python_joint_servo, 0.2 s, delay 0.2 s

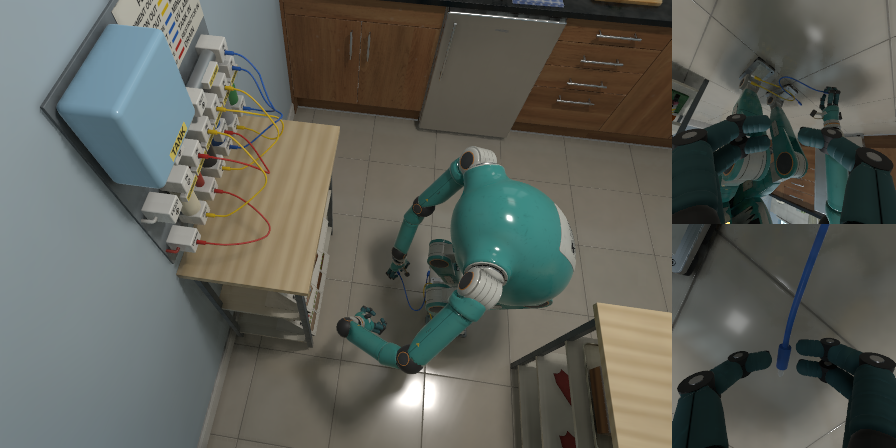R joints 68 11 -115 30 79 -25 17, 284 -121 84, -11 2 -99, 75 66 -7, 23, tips 0 -21 129, 12 20 130, -12 20 130. L joints 63 53 -52 72 -79 80 -25, 377 211 361, -54 -46 -71, 71 -70 -9, 26, tips 0 22 129, 12 -21 130, -12 -21 130. Torso joints 201. Base. Camera 475 748 2109, 7 -48 -88, -99 -15 0
right.servo_j([1.182, 0.185, -2.009, 0.523, 1.386, -0.434, 0.298])
right.gripper.move(0.023)
right.move_thumb(0.000, -0.021, 0.129)
right.move_index(0.012, 0.020, 0.130)
right.move_middle(-0.012, 0.020, 0.130)
left.servo_j([1.097, 0.918, -0.906, 1.253, -1.380, 1.403, -0.434])
left.gripper.move(0.026)
left.move_thumb(0.000, 0.022, 0.129)
left.move_index(0.012, -0.021, 0.130)
left.move_middle(-0.012, -0.021, 0.130)
torso.move(0.201)
base.move(0.000, 0.000, 0.000)

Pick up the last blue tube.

right.servo_j([1.181, 0.185, -2.009, 0.522, 1.387, -0.434, 0.297])
right.gripper.move(0.015)
right.move_thumb(0.000, -0.017, 0.129)
right.move_index(0.012, 0.016, 0.130)
right.move_middle(-0.012, 0.016, 0.130)
left.move_index(0.012, -0.021, 0.131)
